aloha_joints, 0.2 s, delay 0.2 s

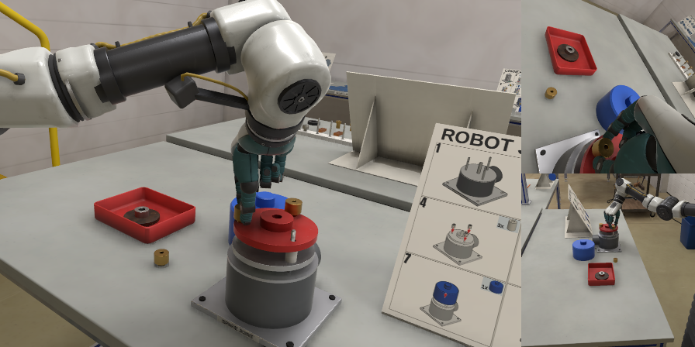R joints 65 49 39 59 -102 -74, 496 -588 151, 0 0 -100, 70 72 0, 10, tips 15 30 124, 15 65 125, 7 44 70, -10 40 62, -21 40 56. Torso joints 337. Base. Camera 80 -902 387, 77 54 -33, 60 -80 8
[1.135, 0.853, 0.685, 1.029, -1.776, -1.286, 0.10, 0.015, 0.030, 0.124, 0.015, 0.065, 0.125, 0.007, 0.044, 0.070, -0.010, 0.040, 0.062, -0.021, 0.040, 0.056, 0.337, 0.000, 0.000, 0.000]

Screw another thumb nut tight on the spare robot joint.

[1.068, 0.873, 0.771, 1.080, -1.752, -1.199, 0.00, 0.016, 0.040, 0.122, 0.016, 0.056, 0.123, 0.007, 0.044, 0.066, -0.010, 0.041, 0.058, -0.021, 0.040, 0.053, 0.337, 0.000, 0.000, 0.000]
